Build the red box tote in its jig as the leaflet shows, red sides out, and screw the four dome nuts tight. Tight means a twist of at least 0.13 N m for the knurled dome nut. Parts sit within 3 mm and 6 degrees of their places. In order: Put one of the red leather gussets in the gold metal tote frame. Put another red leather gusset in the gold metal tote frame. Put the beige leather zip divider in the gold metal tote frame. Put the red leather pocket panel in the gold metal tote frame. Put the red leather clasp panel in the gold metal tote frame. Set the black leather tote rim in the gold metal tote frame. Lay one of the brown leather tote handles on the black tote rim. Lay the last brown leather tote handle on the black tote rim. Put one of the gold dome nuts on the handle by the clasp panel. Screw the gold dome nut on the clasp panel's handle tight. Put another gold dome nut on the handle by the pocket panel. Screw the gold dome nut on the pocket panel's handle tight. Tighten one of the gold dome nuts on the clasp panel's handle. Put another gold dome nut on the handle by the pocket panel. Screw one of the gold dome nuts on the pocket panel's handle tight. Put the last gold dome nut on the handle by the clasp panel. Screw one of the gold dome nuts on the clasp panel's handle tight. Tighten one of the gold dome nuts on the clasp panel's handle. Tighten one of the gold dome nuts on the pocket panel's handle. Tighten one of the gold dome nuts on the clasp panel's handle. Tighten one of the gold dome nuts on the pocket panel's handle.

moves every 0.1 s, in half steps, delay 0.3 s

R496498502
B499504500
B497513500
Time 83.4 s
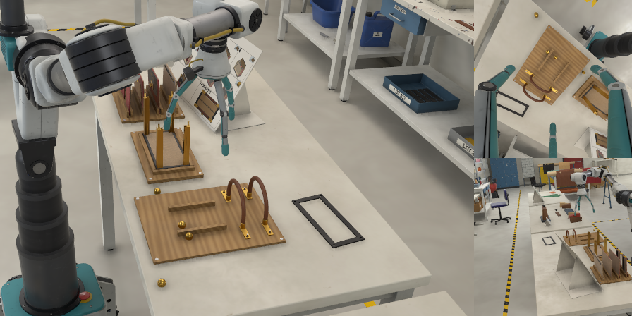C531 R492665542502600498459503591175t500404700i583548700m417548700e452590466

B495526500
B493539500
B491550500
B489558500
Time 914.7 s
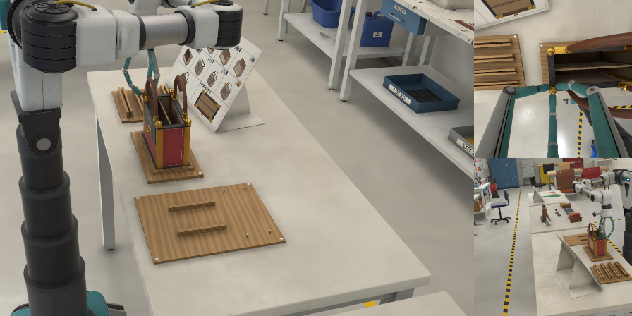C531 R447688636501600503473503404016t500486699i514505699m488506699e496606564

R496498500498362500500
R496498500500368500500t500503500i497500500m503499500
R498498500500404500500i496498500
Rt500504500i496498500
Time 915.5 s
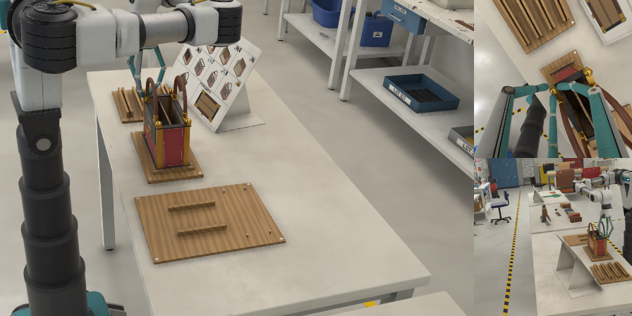C531 R445687639498600501576503435019t500484699i514508699m487508699e496604564

R496500500500618500500t500506498i490495496m509494496
R496498500500632500500i489495496e502514496
R498498500500636500500m507494497
R498498500500630500500t500505498i491496497m506496498
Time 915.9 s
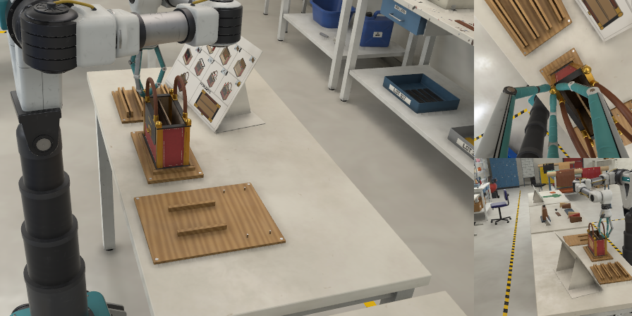C531 R445687639498600502564503423013t500487699i513506699m490507699e496604564

R498498500500596500500t500502499i497499499m502499499
R498498500500556498500t500499500i501500500m500501500
Ri501501500m499501500
R498498500500500498500t500498500i502502500m498501500
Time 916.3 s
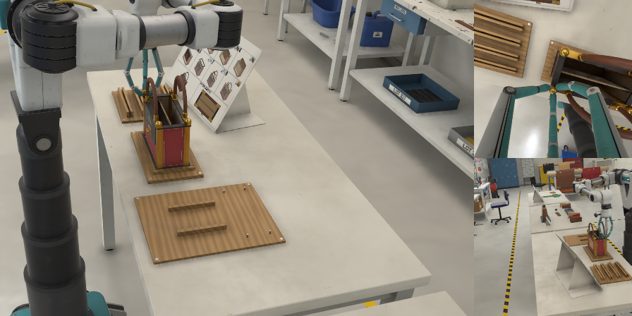C531 R447688637499600503496503400013t500487699i513506699m490506698e496606564

R498498500500458500500t500498500i502502500m498501500
R498498500500416500500t500496500i503502500m497502500
R498498500500382500500m496502500
R498498500500366500500i502502500
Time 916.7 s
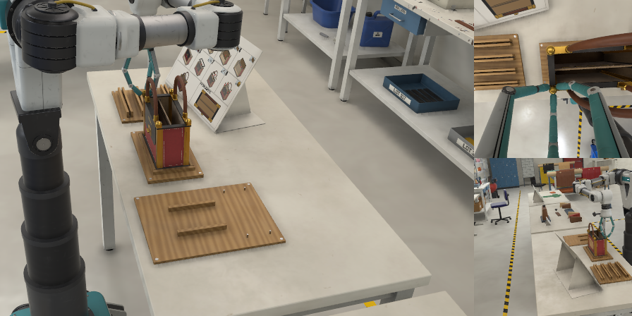C531 R447687636500600503473503404017t500485699i514507699m489508699e496606564

R496498500500362500500t500499500m497501500
R496498500500368500500t500501501i497499500m501499501
R496500500500404500500t500503501i496498500m503498501
R496500500500446500500i496498500
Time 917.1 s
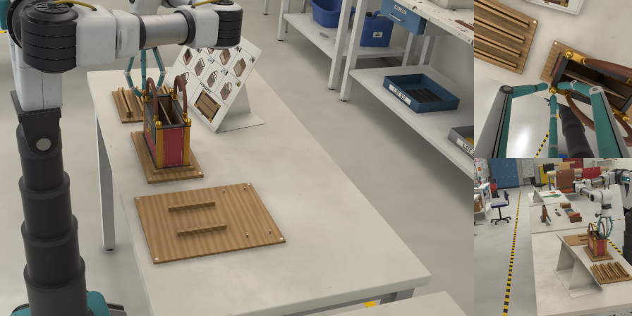C531 R447687638499600503526503403025t500481699i517509699m485510699e496605564

Rt500505500i496498500m504497500
R498498500500502500500t500503499i497499499m503497499
R498498500500542500500t500507498i492495497m508495497
R498498500500586500500t500510497i487492495m513492495
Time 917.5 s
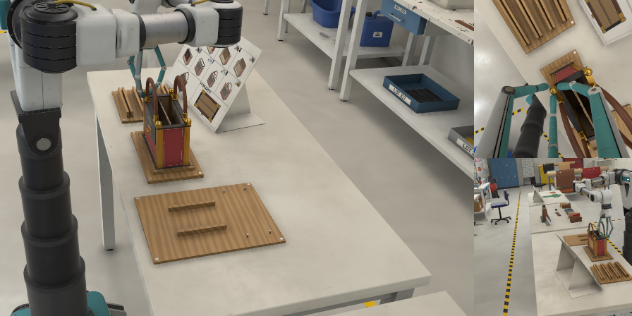C531 R445687639498600501576503435020t500483700i514508699m486509700e496605564

R498498500500618500500t500508497i490494496m510494496
R498498500500632500500i489496496
R498498500500636500500i488497496
R498498500500630500500t500505498i491498497m507495497
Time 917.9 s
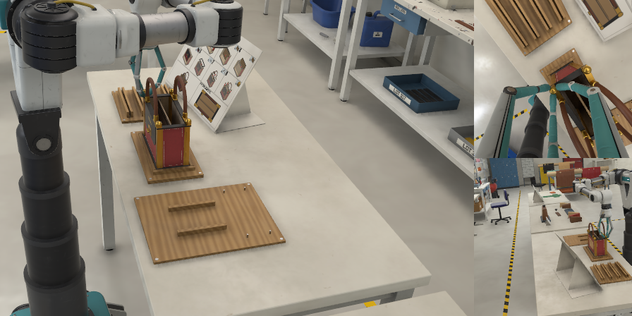C531 R445688639498600502564503423014t500487699i513506699m489507699e496605564

R498498500500596500500t500502499i497499499m502498499
Rt500499500i501500500m499500500
R498498500500522498500i502501500m499501500
R498498500500500498500t500498500i502501500m498501500
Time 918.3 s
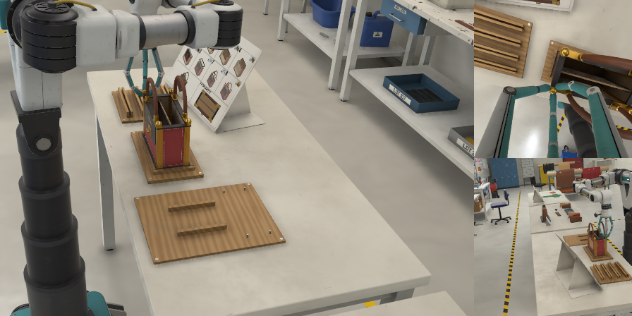C531 R447688637499600503496503400013t500487699i513505699m490507699e496606564

R498498500500460500500t500498500i502502500m498501500
R498498500500416500500t500496500i503502500m497502500
R498498500500382500500i502502500m496502500
R498498500500366500500t500497500i501502500
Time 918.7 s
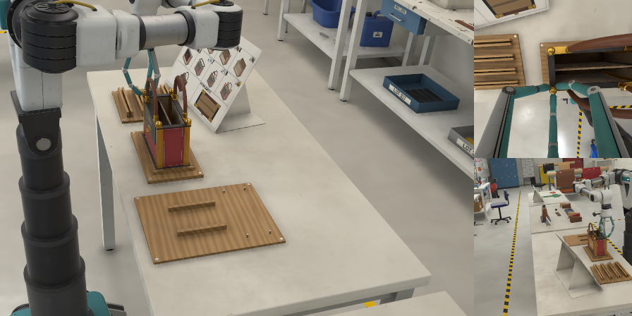C531 R447688636500600503473503404017t500485699i515506699m488508699e496606564

R496498500500362500500i500502500m497501500
R496498500500368500500t500501501i498501501m502498501
R496498500500404500500t500503501i496499501m504498501
Rm504498500
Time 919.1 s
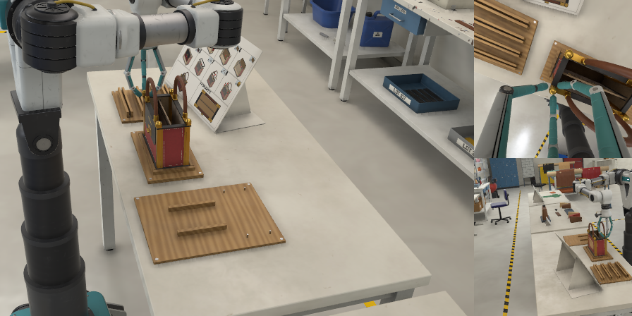C531 R447687638499600503526503403025t500481699i517508699m484510699e496605564

Rt500505500i495497500m504498500
R498500500500502500500t500503499i496498498m504497498
R498500500500542500500t500507498i491495497m509494497
R496500500500584500500t500509496i486492494m514492494
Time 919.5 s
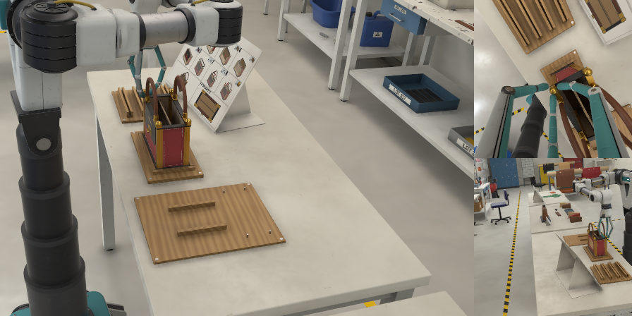C531 R445687639497600501576503435020t500483700i514508700m486508700e496604564

R496498500500618500500t500507498i489494496m511494496
R496498500500632500500t500506498
R498498500500636500500m509493496
R498498500500630500500t500507498i487494496m510492496
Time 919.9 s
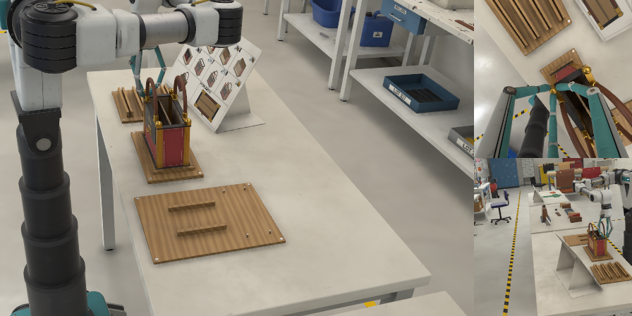C531 R445688639498600502564503423013t500487699i512507699m489506699e496605564

R498498500500596500500t500509497i486493494m511492495
Rt500510497i485493494m513492495
Rt500506498i490496496m509495497
hold
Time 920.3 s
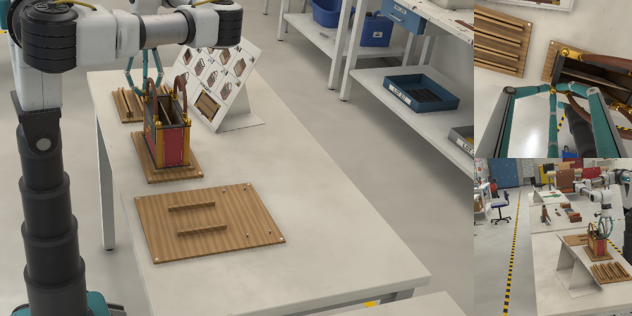C531 R447688637499600503496503400013t500487699i512506699m490506699e496605564

hold
hold
Rt500503499i495498498m504497498
R498498500500502498500t500501500i500500501m501500500
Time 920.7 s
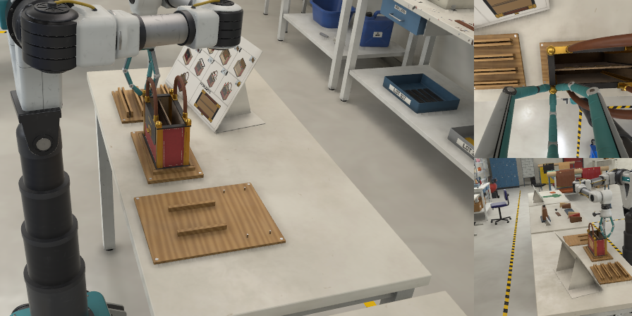C531 R447688636500600503473503404013t500487699i512507699m490506699e496606564

Rt500499500i501500500m499501500
R498498500500496500500t500498500i501501500m499501500
R498498500500458500500t500498500i502501500m498501500
R498498500500416500500t500497500i502502500m498501500
R496498500500380500500t500497500i503502500m496502500
R496500500498366500500t500497500i503502500m496502500
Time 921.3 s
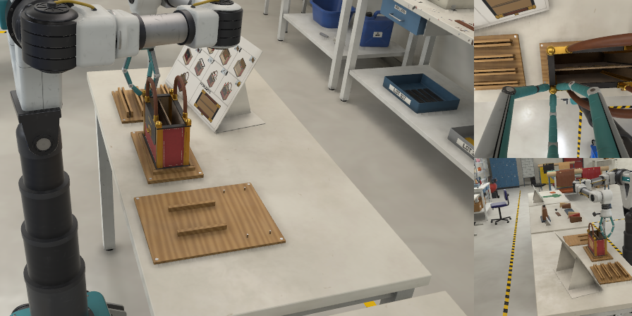C531 R447687636500600503474503404017t500485699i514507699m488507699e496605564

R496500500498362500500
R498500500500368500500t500501501i497499500m503499500
R498500500500404500500t500504501i496498500m504498500
Ri496498500
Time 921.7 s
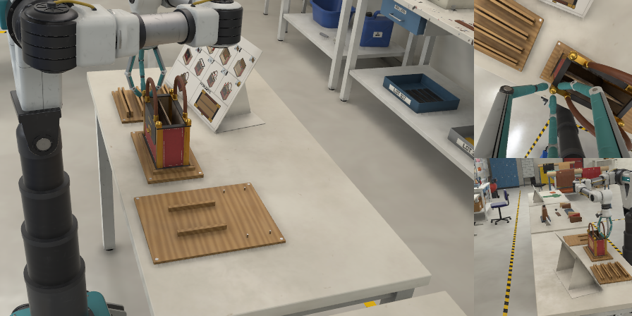C531 R446687638498600502535503407025t500481699i517510699m484509699e496605564

Rt500505500i496498500m503498500
R496498500500502500500t500505498i494497498m505497498
R496498500500542500500t500509497i489493496m511494496
R496498500500584500500t500510496i486492495m513492495
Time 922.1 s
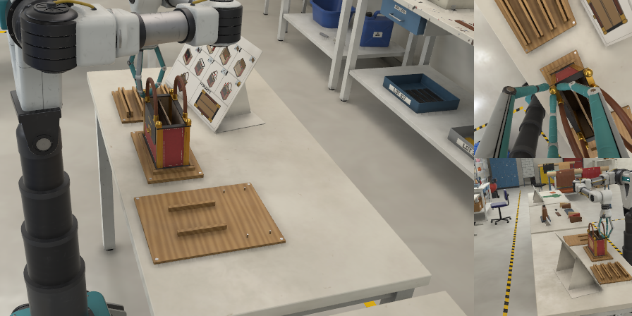C531 R445688639497600501576503435018t500485700i513508700m487508699e496604564

R498498500500618500500i486492495e502512498
R498498500500632500500m512490495
R496498500500636500500t500510497i485494494
R496496500500630498500t500508497i488495495m509492496
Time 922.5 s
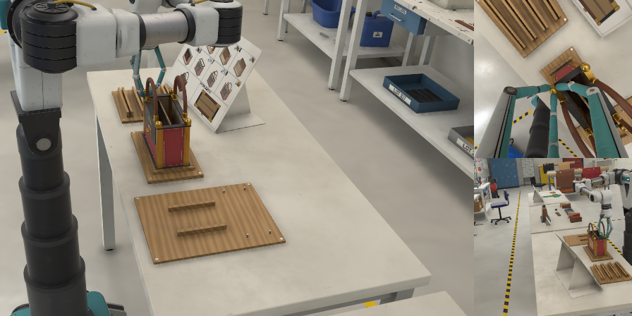C531 R446688639498600502558503418013t500487699i512506699m490508699e496604564

R496498500500596498500t500503499i496499499m503498499
Rt500499500i501500500m500501500
R498498498500522500500t500499500i501501500m499501500
R498498498500500500500t500498500i501501500m498501500
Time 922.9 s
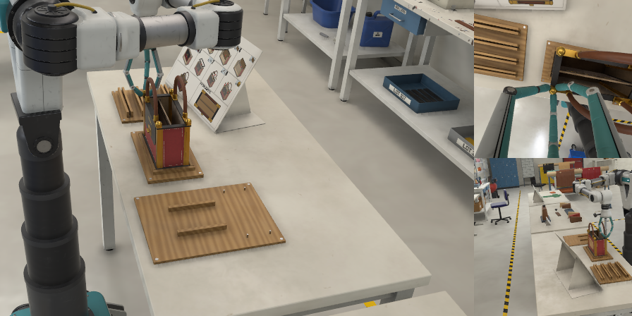C531 R447688637500600503488503401013t500487699i512506699m490507699e496606564

R498498500500460500500t500498500i502502500m498501500
R498498500500416500500t500496500i504503500m496502500
R498498500500382500500t500496500m495502500
R496498500500366500500i502502500m496501500
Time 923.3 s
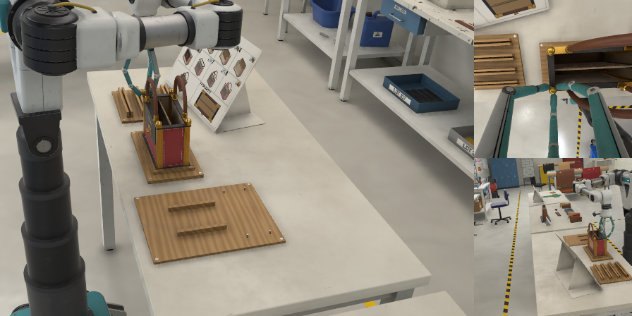C531 R447688636500600503474503403017t500484699i514507699m488509699e496606564

R498498500500362500500m497500500
R498498500500368500500t500502500i498499500m501498500
R498500500500404500500t500504500i496498500m503497500
Ri496498500
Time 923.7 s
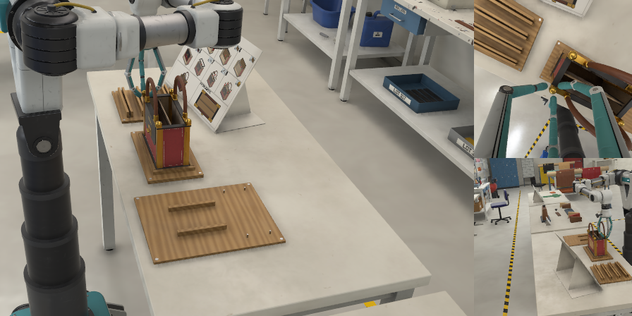C531 R446688638498600502535503406027t500480699i517509699m484511699e496605564

Rt500504500i496498500m503498500
R498498500500502500500t500504500i497498500m504498500
R496498500500542500500t500502499i496498498m503498499
R496498500500584500500t500505498i491495496m508496497
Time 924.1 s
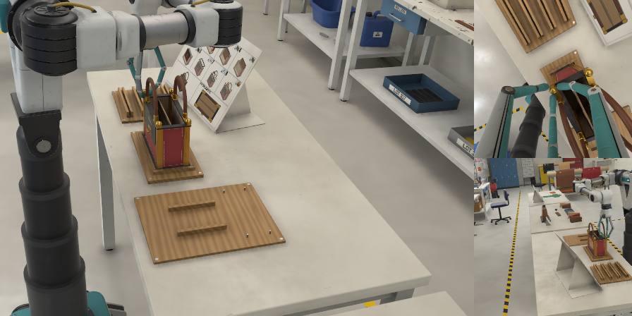C531 R445688639497600501576503435019t500484699i514508699m486508699e496605564

R496498500500618500500t500506497i489494495m508496496
R496498500500632500500t500507498i488494496m508495497
R498498500500636500500i489495497m506495498
R498498500500630500500t500505498i491496497m505496498
